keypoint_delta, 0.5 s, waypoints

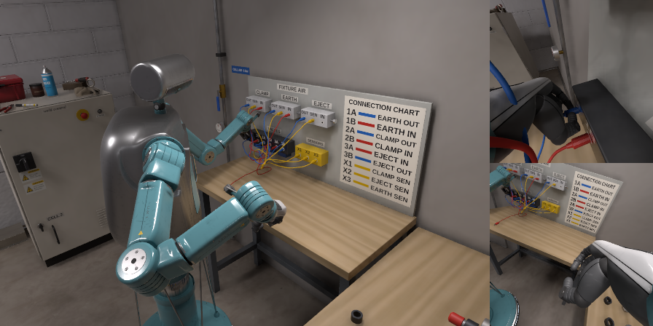R 23 559 799, -25 91 34, 80 0 61, 9, tips 18 30 106, 18 65 108, 6 43 74. L -6 666 1786, 45 85 29, 68 -11 -73, 0, tips 16 -36 106, 18 -57 109, 7 -45 62. Base. Camera 790, -2 41 91, 100 6 0

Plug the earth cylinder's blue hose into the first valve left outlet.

R501500500496501497503501503t500500500i499501500m500500500 L498501499503499497497500503t502494497i502507496m500500500 B500500500
